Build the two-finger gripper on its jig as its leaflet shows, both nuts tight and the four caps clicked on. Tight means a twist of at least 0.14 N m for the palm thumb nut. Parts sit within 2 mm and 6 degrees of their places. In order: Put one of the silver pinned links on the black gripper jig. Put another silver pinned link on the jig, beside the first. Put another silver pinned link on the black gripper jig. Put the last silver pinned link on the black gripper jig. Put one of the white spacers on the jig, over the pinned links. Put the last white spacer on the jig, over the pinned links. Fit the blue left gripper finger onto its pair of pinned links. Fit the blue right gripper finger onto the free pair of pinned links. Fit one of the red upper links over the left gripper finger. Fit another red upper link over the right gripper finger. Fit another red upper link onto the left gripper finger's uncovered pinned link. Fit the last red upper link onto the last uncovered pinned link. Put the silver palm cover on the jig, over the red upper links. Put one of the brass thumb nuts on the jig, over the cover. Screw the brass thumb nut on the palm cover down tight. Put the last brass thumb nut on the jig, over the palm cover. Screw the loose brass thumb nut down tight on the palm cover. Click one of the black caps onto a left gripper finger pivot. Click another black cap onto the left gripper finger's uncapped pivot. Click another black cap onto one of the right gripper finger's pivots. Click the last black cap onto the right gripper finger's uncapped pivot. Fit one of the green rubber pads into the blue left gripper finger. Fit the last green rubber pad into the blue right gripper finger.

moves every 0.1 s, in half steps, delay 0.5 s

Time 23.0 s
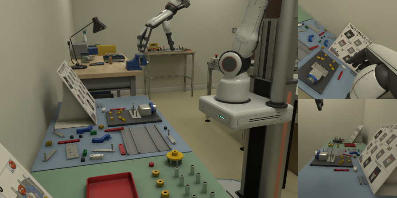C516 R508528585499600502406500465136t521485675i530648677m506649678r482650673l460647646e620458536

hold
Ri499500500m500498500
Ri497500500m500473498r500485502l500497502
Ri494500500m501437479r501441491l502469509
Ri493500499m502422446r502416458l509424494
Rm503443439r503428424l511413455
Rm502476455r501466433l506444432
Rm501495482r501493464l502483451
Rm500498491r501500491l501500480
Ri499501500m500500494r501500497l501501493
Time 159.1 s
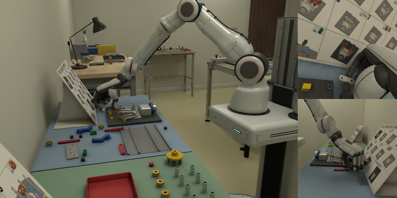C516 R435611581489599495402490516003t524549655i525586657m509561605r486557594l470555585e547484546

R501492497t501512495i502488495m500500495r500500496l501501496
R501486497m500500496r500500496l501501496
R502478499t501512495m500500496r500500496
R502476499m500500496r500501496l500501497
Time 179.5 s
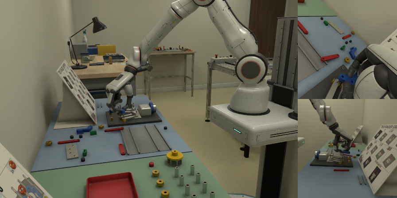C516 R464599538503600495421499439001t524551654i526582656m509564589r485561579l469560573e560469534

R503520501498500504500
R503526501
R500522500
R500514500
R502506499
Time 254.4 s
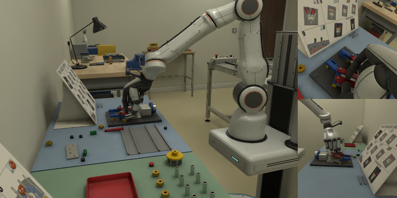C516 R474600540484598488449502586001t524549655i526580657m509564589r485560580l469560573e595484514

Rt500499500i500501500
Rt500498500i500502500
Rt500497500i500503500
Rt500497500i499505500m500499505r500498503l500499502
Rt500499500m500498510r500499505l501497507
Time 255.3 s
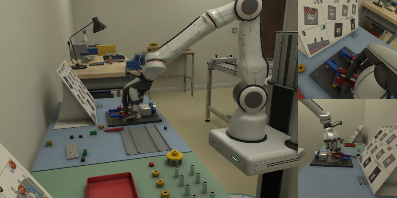C516 R474601540484598488449502586004t524548655i526582657m509564589r485560580l469560573e595484514

R502476499r500500503
R499462498500492500500m500500503r500500503l500499502
R495454496500478500500i500499500m500500503r500499504l500500502
R493462493500468500500m500500503r500500503
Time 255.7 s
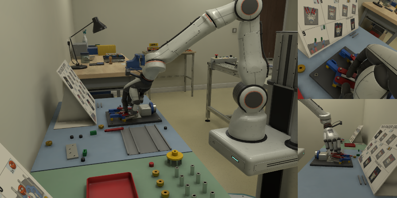C516 R474601540484598488449502586006t524547655i525586657m509562598r486558586l469556579e595484514

R492480488500464500500m500501503r500500503l501500502
R494496490498462501500r500499502
R494500490498462501500
R494500490498464501500m500500501
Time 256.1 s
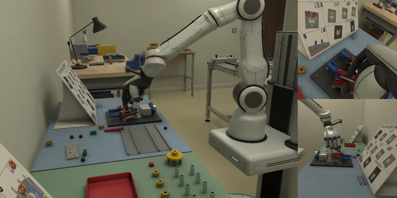C516 R474596539484598488447502585005t524547655i525587657m509561600r486558589l469556581e598484514

R494502490498466501500
R494502490498468501500
R494502490497468499500
R494504490497468499500
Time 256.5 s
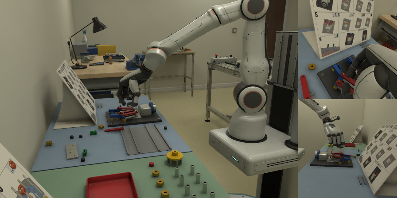C516 R472591537489598484424502565005t524547655i525586657m509562604r486557593l470556584e601484514

R494504490498466501500
R494504487498462501500
R493502485498462501500
R492504484496460500500
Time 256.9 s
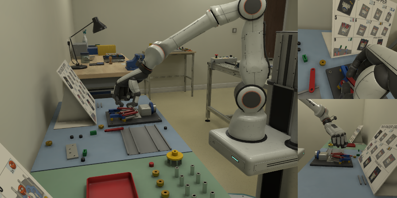C516 R470592534493598481410502543005t524547655i525586657m509562605r486557594l470556584e598484515

R491504482496450500500
R487504480497438499500
R486506474497430499500
R485508469496426498500
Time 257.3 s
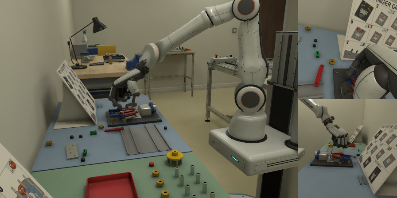C516 R469593532498598481402502520005t524547655i525586657m509562605r486557594l470556584e594485517

R487508468496424498500
R487508465496422498500
R489508464498422497500
R491510463498422497500
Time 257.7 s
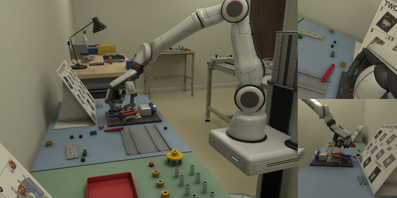C516 R466593526507598482403503475005t524547655i525586657m509562605r486557594l470556584e580488522

R492510465498424497500
R493510467500424496500
R493514471500434496500
R497518476500450496500
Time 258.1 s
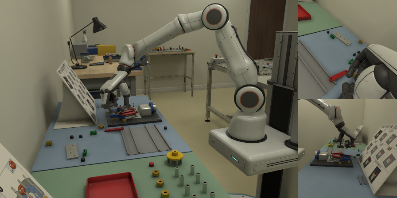C516 R463595519517598489434503425005t524547655i525586657m509562605r486557594l470556584e561497527

R499518484500468496500
R502516492500484496500
R503512498
hold
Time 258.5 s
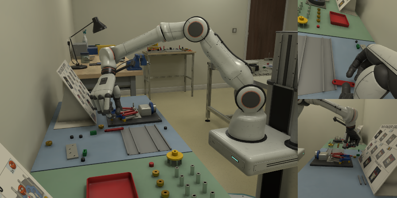C516 R462597512520598499479504402005t524547655i525586657m509562605r486557594l470556584e548506526

R502500499
hold
hold
R503512501t500497500i500503500
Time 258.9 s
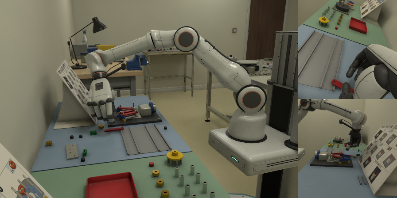C516 R461601509522598505507503400005t524547655i525586657m509562605r486557594l470556584e539514524

R503526501
R503536501
R503536501
R503526501497498499500
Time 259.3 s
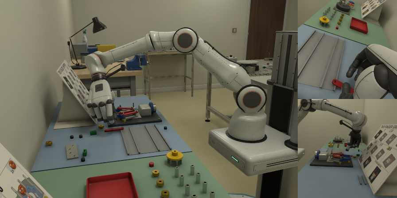C516 R461601509522597505506503400005t524547655i525586657m509562605r486557594l470556584e539514524

R502514499
R502504499501500502500
hold
hold
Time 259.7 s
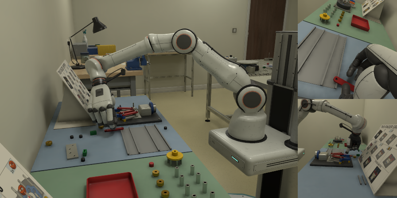C516 R461608509522597505506503400010t524544655i525589657m509562605r486557594l470556584e538516524

hold
Rt500505500i500497500
Rt500507500i500495500
Ri500495500
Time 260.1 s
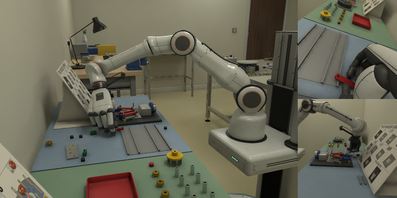C516 R462611509523597505507503400010t524544655i525589657m509562605r486557594l470556584e537517525

Ri500495500
Rt500502500i501495500
Rt500502500i500499500
Rt501501498i501497498
Rm500500497r500501497l501500498
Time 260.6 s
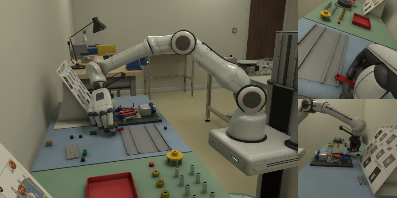C516 R462611509522597505507503400003t524549655i525586657m509562605r486557594l470556584e537517525

Rt501503498i501495498m500500496r500500496l501500496
R503492501m500500495r500500496
R503486501t500505499i500495499m500500496r500501496l500501497
R503480501t500506498i500495498m500500496r500501497l500501497
R502480499t500507497i501494497m500500496r500501496l500501497
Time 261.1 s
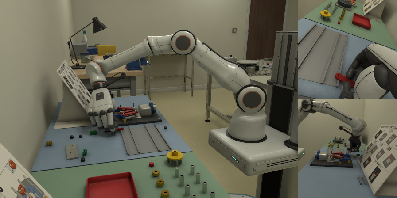C516 R462611509522597505507503400000t525551655i526583657m509562605r486557594l470556584e537517525

R502486499i501493497m500500496r500501496l500501497
R502494499t501508496m500501496l500501497
Rt501509496i501492496m500501497r500501497
Rm500501497r500501497l501501498
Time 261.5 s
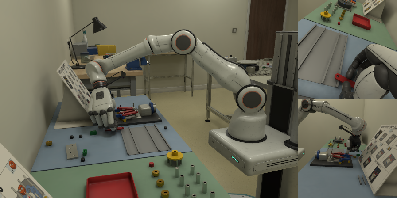C516 R462609509522597505507503400000t525550655i526582657m509562600r486557589l470556580e537516525

R501496502t501510495i502491495m500501497l501501498
R503484508m500501497r499502498l500501498
R503470519498502501500
R502462548499506506500r499502498l500500499
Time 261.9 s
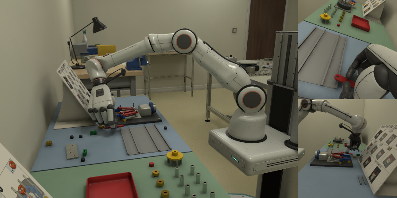C516 R462607509522597505507503400000t524550655i526582657m509562595r486558584l469558576e538516524

R503464579498508508500
R505470597499510510500
R506476603499510510500
R511476607499510510500
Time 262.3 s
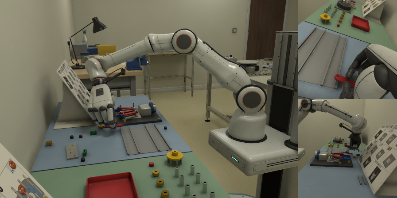C516 R462605510522597504507503400001t524551655i526582657m510564590r486560581l469559574e539515525

R516478606501510509500
R522478605502510511500
R525480598502508511500
R524486579503508508500
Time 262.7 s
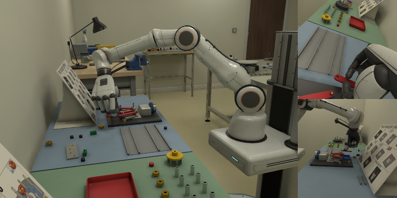C516 R462598525517599502501502400001t524551655i526582657m510564590r485561580l469559573e543512531

R522492560503506505500
R518496536502504503500
R514500522
R508502512501500502500
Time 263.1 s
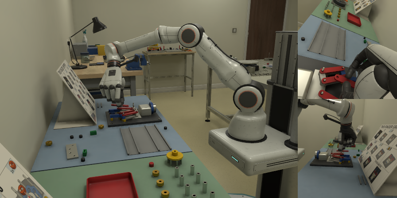C516 R464593551507600500492501400001t524551655i526582657m510564590r485561580l469559573e549510542

R505504504
hold
R502500499502500499500
hold
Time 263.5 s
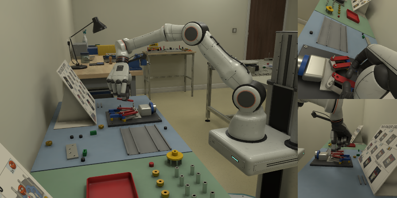C516 R468592563503600500488501401001t524551655i526582657m510564590r485561580l469559573e552509545

hold
hold
hold
R502496496
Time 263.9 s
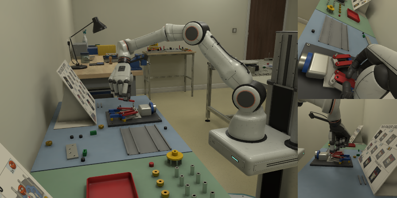C516 R469593565502600501487501401001t524551655i526582657m510564590r485561580l469559573e553509546

hold
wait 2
R503504501500506500500t502510495m500500499l500500499
R504508502499510498500
R506506501499508498500
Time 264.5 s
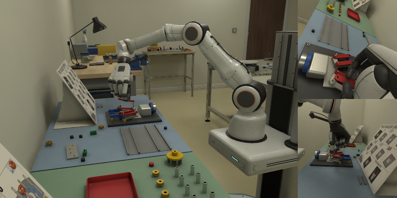C516 R469593564503600501487501401001t524551655i526582657m510564590r485561580l469559573e553509546

hold
hold
R501498497500496500500
R499500498500492500500
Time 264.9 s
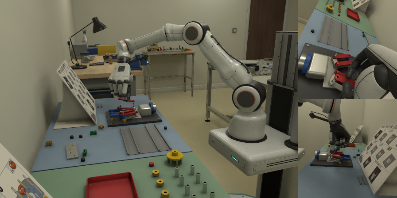C516 R469593564503600501486501401001t524551655i526582657m510564590r485561580l469559573e553508546

R499506498
R503508498
R503506498
hold
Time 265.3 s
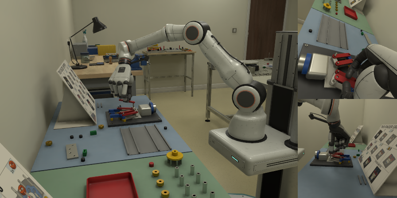C516 R469594565504600500482501402001t525551655i526582657m510564589r485561580l468559572e553509546

hold
hold
R504494500501500509500
R506492498502500518500
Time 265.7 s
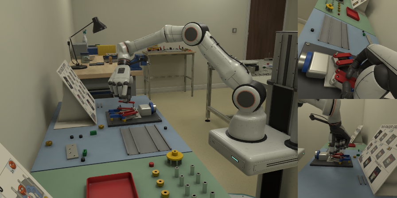C516 R469595564504600500486501401001t525551655i526582657m510564589r485561580l468559572e552509546

R506494498
R504502500500500504500
hold
R502500499
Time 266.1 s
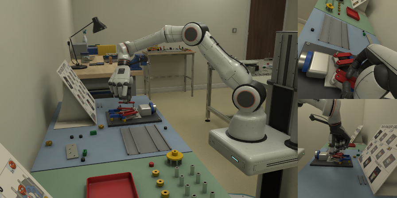C516 R469596564504600500486501401001t525551655i526582657m510564589r485561580l468559572e552510546

hold
hold
R502502499
R502506499
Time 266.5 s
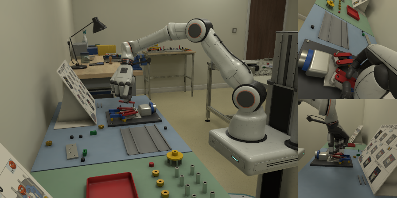C516 R469595564496600501486501401001t524551655i526582657m510564589r485561580l468559572e556506545

R500510500
R500508500
R502504499501502497500
R502502499501502494500
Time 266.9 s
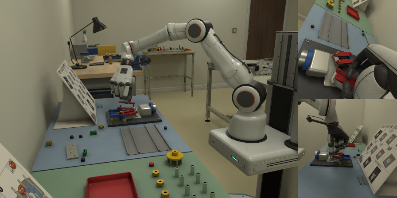C516 R469596564496600501486501401001t525551655i526582657m510564589r485561580l468559572e556506545

R502500499501500494500
R502500499500496496500
R502500499500498496500
R502502499501502497500
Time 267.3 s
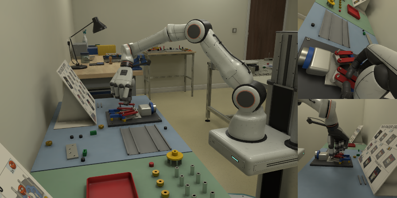C516 R469598565497600501485501401001t525551655i526582657m510564589r485561580l468559572e555507545

R502502499
R503502498500500500500
hold
hold
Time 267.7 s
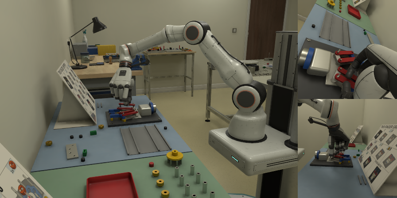C516 R469599565501600501486501401001t525551655i526582657m510564589r485561580l468559572e554508546

hold
R502500499500500496500
R500502500499500491500
R502504499500500493500
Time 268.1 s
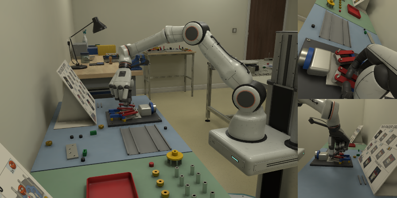C516 R469599565502600501485502401001t524551655i526582657m510564589r485561580l468559572e553509546

R502504499
hold
hold
hold
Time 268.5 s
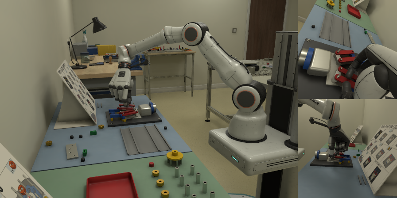C516 R469600565504600501485502401001t525551655i526582657m510564589r485561580l468559572e552509546

Rt501505498i500495498
Rt499500500i500499500
Rt500499500i500501500
Rt500498500i500502500
Rt500497500i500503500
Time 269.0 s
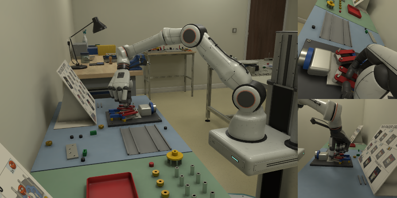C516 R469601565507600501485502401001t525551655i526582657m510564589r485561580l468559572e550511547

Rt500497500i499504500m500500502r500499501l500499501
Ri500503500
Ri500503500
Ri500503500
